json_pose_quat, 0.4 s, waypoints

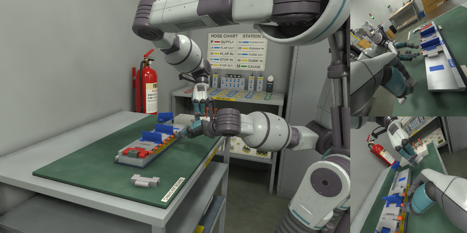R 464 194 63, 72 56 -42, 50 -83 -24, 13, tips 22 35 153, 23 82 156, 9 55 93. L 542 38 88, 0 0 -100, 82 -57 0, 9, tips 21 -38 153, 23 -80 155, 9 -55 83. Base. Camera -385 861 424, 77 -58 -25, -59 -80 2
{"right": {"position": [0.464, 0.194, 0.063], "rotation": [0.241, -0.826, -0.164, -0.482], "gripper": 0.013, "thumb": [0.022, 0.035, 0.153], "index": [0.023, 0.082, 0.156], "middle": [0.009, 0.055, 0.093]}, "left": {"position": [0.542, 0.038, 0.088], "rotation": [0.001, 0.886, 0.464, -0.001], "gripper": 0.009, "thumb": [0.021, -0.038, 0.153], "index": [0.023, -0.080, 0.155], "middle": [0.009, -0.055, 0.083]}, "base": [0.000, 0.000, 0.000]}

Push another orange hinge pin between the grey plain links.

{"right": {"position": [0.463, 0.152, 0.088], "rotation": [0.195, -0.854, -0.251, -0.411], "gripper": 0.009, "thumb": [0.021, 0.036, 0.153], "index": [0.023, 0.079, 0.155], "middle": [0.009, 0.054, 0.093]}, "left": {"position": [0.571, 0.090, 0.112], "rotation": [0.003, 0.803, 0.596, -0.001], "gripper": 0.000, "thumb": [0.022, -0.044, 0.152], "index": [0.024, -0.074, 0.153], "middle": [0.009, -0.056, 0.081]}}
